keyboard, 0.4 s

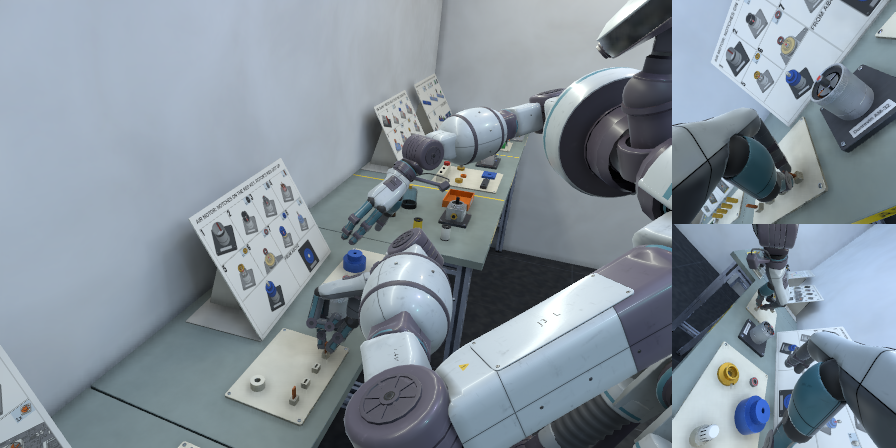R 90 565 1130, -42 90 9, -56 -17 -81, 119, tips 21 -14 152, 30 130 154, 6 130 154. L -5 642 781, -28 89 -36, 94 17 -30, 0, tips 22 -47 153, 25 -66 155, 9 -54 89. Camera 684, 1 44 90, 100 -2 0

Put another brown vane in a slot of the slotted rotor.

L> r5 middle 0 0 -5
